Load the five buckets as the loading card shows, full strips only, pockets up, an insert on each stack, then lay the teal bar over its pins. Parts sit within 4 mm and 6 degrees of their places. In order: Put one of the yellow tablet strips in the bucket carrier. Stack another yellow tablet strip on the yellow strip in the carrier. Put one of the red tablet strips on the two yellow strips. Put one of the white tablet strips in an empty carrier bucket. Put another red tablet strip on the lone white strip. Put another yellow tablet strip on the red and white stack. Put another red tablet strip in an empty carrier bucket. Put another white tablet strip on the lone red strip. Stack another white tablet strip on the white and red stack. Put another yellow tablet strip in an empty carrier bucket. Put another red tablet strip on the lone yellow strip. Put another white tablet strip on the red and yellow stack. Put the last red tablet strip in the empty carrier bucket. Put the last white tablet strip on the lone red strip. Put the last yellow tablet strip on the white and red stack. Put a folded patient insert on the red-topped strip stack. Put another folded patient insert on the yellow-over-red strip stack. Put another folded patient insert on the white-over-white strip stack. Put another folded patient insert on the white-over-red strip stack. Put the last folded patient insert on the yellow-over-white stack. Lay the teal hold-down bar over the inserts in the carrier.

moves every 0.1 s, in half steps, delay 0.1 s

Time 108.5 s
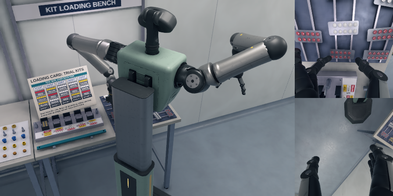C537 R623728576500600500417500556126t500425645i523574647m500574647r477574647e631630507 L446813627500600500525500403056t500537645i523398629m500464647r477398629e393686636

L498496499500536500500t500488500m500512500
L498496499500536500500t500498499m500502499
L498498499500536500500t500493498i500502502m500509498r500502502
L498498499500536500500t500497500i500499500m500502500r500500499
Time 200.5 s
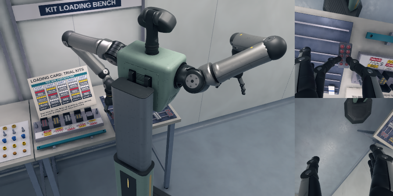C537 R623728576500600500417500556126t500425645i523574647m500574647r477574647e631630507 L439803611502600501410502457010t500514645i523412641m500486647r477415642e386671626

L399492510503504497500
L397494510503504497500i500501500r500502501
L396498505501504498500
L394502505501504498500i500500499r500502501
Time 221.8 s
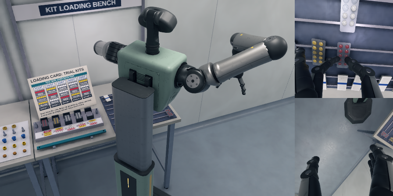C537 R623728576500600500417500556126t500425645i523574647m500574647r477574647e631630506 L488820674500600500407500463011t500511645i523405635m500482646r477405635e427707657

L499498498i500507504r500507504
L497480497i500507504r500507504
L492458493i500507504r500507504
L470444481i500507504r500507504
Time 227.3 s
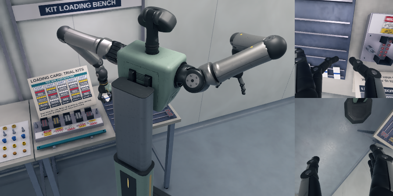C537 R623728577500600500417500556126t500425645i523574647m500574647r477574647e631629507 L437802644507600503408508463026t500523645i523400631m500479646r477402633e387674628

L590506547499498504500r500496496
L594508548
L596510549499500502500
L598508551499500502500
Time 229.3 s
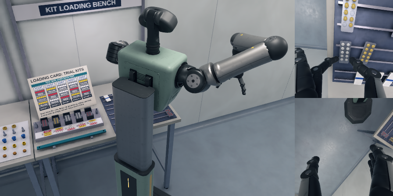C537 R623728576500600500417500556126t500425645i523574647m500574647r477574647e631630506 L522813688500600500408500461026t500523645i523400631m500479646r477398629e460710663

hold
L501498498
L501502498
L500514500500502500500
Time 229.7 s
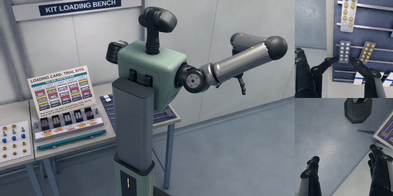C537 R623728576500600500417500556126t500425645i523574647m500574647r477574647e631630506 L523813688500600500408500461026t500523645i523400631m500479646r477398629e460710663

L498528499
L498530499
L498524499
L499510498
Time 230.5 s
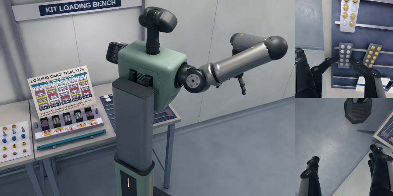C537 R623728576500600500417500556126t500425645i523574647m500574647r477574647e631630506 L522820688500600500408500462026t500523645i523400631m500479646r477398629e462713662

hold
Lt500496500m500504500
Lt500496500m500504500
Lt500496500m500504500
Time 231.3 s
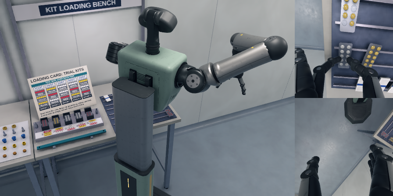C537 R623728576500600500417500556126t500425645i523574647m500574647r477574647e631630506 L522819688500600500408500462011t500515645i523400631m500487647r477398629e462713662

Lt500496498i500498498m500507497r500501501
Lt500491496i500501501m500515493r500504504
Lt500487494i500505504m500521490r500506505
L499496498i500507505r500506505
L497480497i500507505r500506505
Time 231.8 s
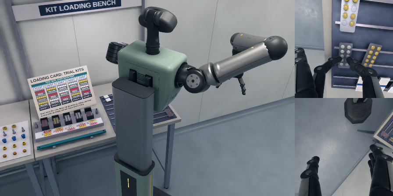C537 R623728576500600500417500556126t500425645i523574647m500574647r477574647e631630506 L522819688500600500408500462011t500515645i523405635m500487647r477403634e462713662

L491458495i500507505r500506505
L469446485i500507504r500507505
L444444469i500507504
L424462455
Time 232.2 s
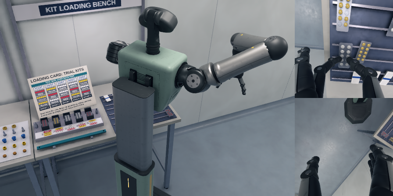C537 R623728576500600500417500556126t500425645i523574647m500574647r477574647e631630506 L516809685500600500408500461011t500515645i523414641m500487647r477410639e452708663

L409480448501500498500i500506503r500504503e404480487
L407490448i500506503r500505503e406478481
L403494447r500504502
L407494448499502498500i500504502r500500499
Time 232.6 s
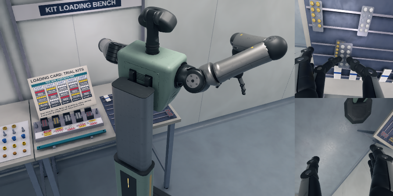C537 R623728576500600500417500556126t500425645i523574647m500574647r477574647e631630506 L496806674501600501408501462011t500515645i523419644m500487647r477415642e430704659

L409492447r500501500
L407490446r500504502
L409490447501500498500r500506503
L405492447
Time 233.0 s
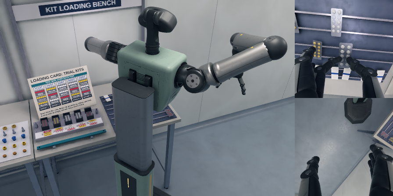C537 R623728576500600500417500556126t500425645i523574647m500574647r477574647e631630506 L476804663502600501407503462011t500515645i523422645m500487647r477418643e410697650

L403494447
L406492450501500498500r500503501
L410492453
L410494451501500498500
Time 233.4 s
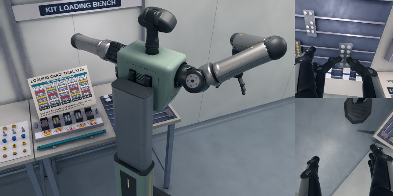C537 R623728576500600500417500556126t500425645i523574647m500574647r477574647e631630506 L454803652503600502407504462011t500515645i523422645m500487647r477422645e394685638

L406496450
L402496449501502498500
L409494448e467440440
L407496448501500498500
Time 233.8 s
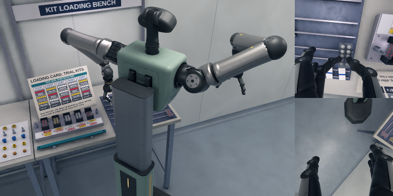C537 R623728576500600500417500556126t500425645i523574647m500574647r477574647e631630506 L434802642504600502407505463011t500515645i523422645m500487647r477423645e386671625

L409498448
L411496449501500498500
L411496447
L416502451501500498500e494470469
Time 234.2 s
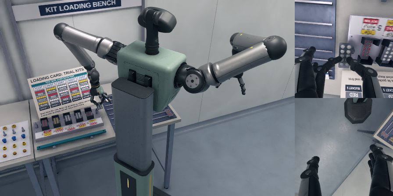C537 R623728576500600500417500556126t500425645i523574647m500574647r477574647e631630507 L414802631506600502407506463011t500515645i523422645m500487647r477423645e383660616

L426510453e495486480
L451520469
L473526484
L490518493
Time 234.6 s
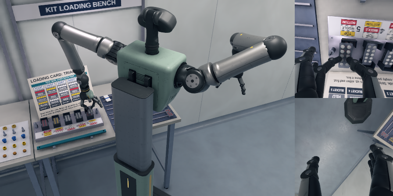C537 R623728576500600500417500556126t500425645i523574647m500574647r477574647e631629507 L402806625506600502407507463011t500515645i523422645m500487647r477423645e382660615

L499506498
hold
hold
hold
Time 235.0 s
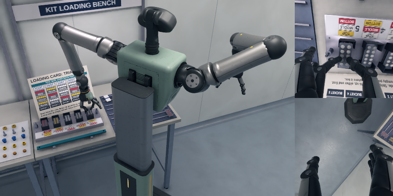C537 R623728577500600500417500556126t500425645i523574647m500574647r477574647e631629507 L402807625506600502407507463011t500515645i523422645m500487647r477423645e382660615

hold
L499512498
L497524497
L497530497
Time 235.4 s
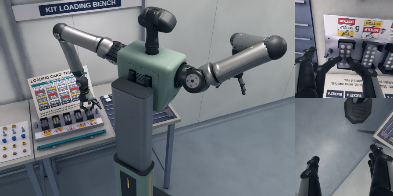C537 R623728576500600500417500556126t500425645i523574647m500574647r477574647e631629507 L401810625506600502407507463011t500515645i523422645m500487647r477423645e382663617

L494528498
L496516499
hold
L501498496
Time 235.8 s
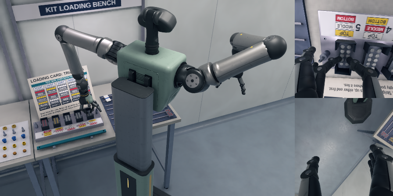C537 R623728577500600500417500556126t500425645i523574647m500574647r477574647e631629507 L401814625506600502407507463011t500515645i523422645m500487647r477423645e383666620

hold
hold
hold
L498498499t500488495i500498499m500518491r500497499
L499496498t500496497i500489494m500508495r500488494
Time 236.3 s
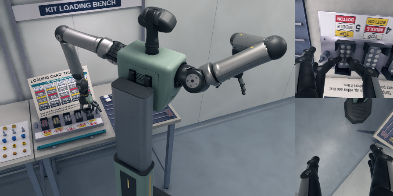C537 R623728576500600500417500556126t500425645i523574647m500574647r477574647e631629507 L401814625506600502407507463011t500515645i523422645m500487647r477423645e383666620

L499494498t500504499i500482489m500497499r500484491
L499492498t500507500i500482488m500492500r500483489
L499476498t500507501i500487491m500491501r500486490
L506456500t500503501i500491493m500496501r500490492
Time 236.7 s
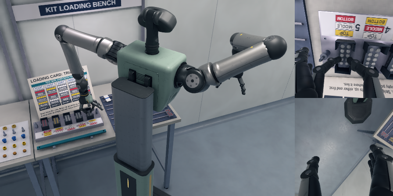C537 R623728576500600500417500556126t500425645i523574647m500574647r477574647e631629507 L400812625506600502407507463018t500519644i523405635m500483646r477406636e383664618

L530448513t500503500m500497500r500494495
L556454529500502500500m500499500
L578472541
L589490547499502502500
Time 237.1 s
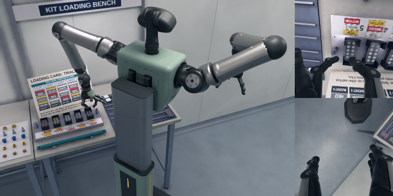C537 R623728576500600500417500556126t500425645i523574647m500574647r477574647e631629507 L409802629506600502407507464025t500522645i523398630m500479646r477398630e382659615

L598500551499504502500e506550535
L594502550499504502500
L596502551499504502500
L592504548499504502500
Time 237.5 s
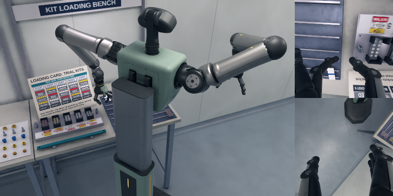C537 R623728577500600500417500556126t500425645i523574647m500574647r477574647e631630507 L430802640505600502406505466026t500523645i523398629m500479646r477398629e385671625

L594508548499504502500
L592508550499502502500
L596508551499502502500
L598510551499504502500
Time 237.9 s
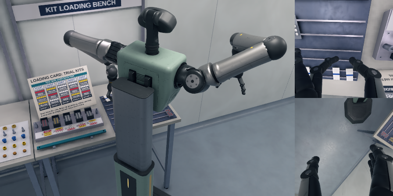C537 R623728576500600500417500556126t500425645i523574647m500574647r477574647e631630506 L451804652504600501405504468026t500523645i523398629m500479646r477398629e395686638

L594508550499504502500e569556564
L594506550501504502500
L598506551501504502500
L592508548499502504500
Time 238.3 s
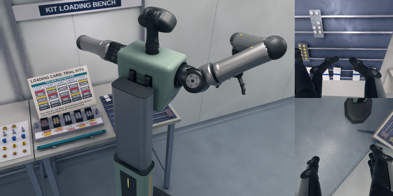C537 R623728576500600500417500556126t500425645i523574647m500574647r477574647e631630506 L472806663502600501404502471026t500523645i523398629m500479646r477398629e411697651

L594508550499502502500
L590508547499504502500
L590512547
L581514542502502501500
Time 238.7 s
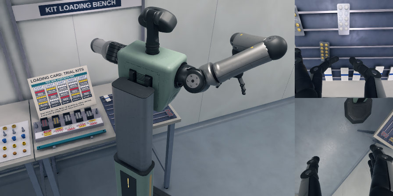C537 R623728576500600500417500556126t500425645i523574647m500574647r477574647e631630506 L493809674500600499404500473026t500523645i523398629m500479646r477398629e431706659

L560518530
L535520516
L515512506
hold
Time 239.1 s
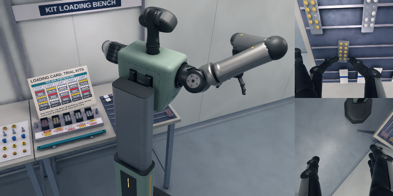C537 R623728576500600500417500556126t500425645i523574647m500574647r477574647e631630506 L505813680500600500403500474026t500523645i523398629m500479646r477398629e441709661

hold
L496498499500500500500
L498502499
L500514500
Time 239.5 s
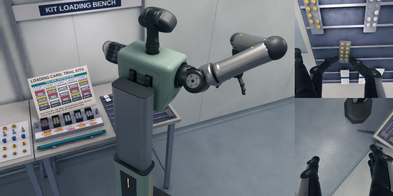C537 R623728576500600500417500556126t500425645i523574647m500574647r477574647e631630506 L505813680500600500403500474026t500523645i523398629m500479646r477398629e441709661

L501528498
L499530498e515508500
L497522497
L499510498
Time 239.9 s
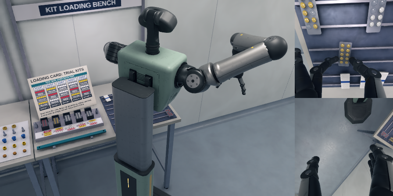C537 R623728576500600500417500556126t500425645i523574647m500574647r477574647e631630506 L505819680500600500403500474026t500523645i523398629m500479646r477398629e443711661

L499504498
hold
Lt500499500m500501500
L499498498t500496500m500505500
hold
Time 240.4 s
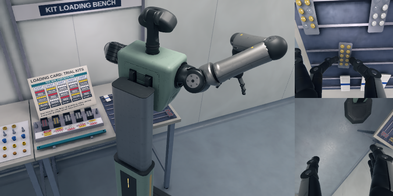C537 R623728576500600500417500556126t500425645i523574647m500574647r477574647e631630506 L505820680500600500403500474025t500523645i523398629m500480646r477398629e443711661

Lt500496500m500505500
Lt500496500m500505500
Lt500496500m500505500
Lt500496500m500505500
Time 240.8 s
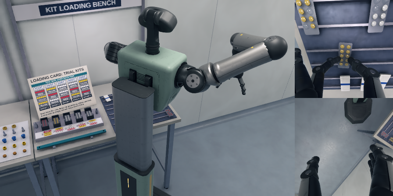C537 R623728576500600500417500556126t500425645i523574647m500574647r477574647e631630506 L505820680500600500403500474015t500518645i523398629m500486647r477398629e443711661

Lt500496500m500505500
Lt500496500m500505500
Lt500496499i500501501m500507497r500501501
Lt500491496i500506505m500515493r500505504
L499498498t500487494m500521489r500506505
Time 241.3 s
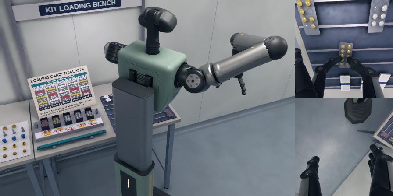C537 R623728576500600500417500556126t500425645i523574647m500574647r477574647e631630506 L505819680500600500403500474010t500516645i523399631m500488647r477399630e443711661

L496478499i500506505r500506505
L490454497i500506505r500506505
L466444482i500507505r500507505
L440446464i500507505r500507505
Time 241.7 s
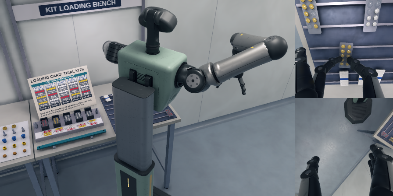C537 R623728576500600500417500556126t500425645i523574647m500574647r477574647e631630506 L502812678500600500403500474010t500516645i523407637m500489647r477407637e438707661

L418462453500498500500i500506504r500507504
L409480448i500506504r500507504
L405490447500496500500r500507504
L409494448r500507504
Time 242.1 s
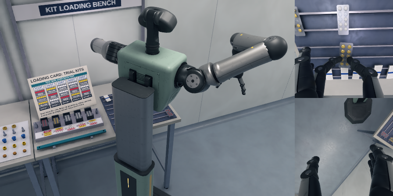C537 R623728576500600500417500556126t500425645i523574647m500574647r477574647e631630506 L483806668500600501404500472010t500516645i523414642m500489647r477415642e418701655

L409494448498496499500
L404490445
L402488444500496500500
L404490445
